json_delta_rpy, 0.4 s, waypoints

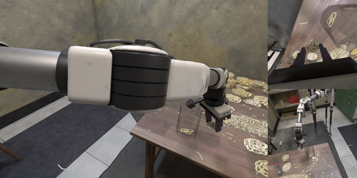R 786 -457 153, 18 -18 -97, 72 69 0, 44. Camera 250 -411 564, 74 46 -48, 52 -85 -2

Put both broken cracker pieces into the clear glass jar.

{"arm": {"position": {"x": 37.7, "y": 58.0, "z": 58.5}, "rotation": {"roll": 5.9, "pitch": 5.6, "yaw": 0.3}, "grip": 0.39}}
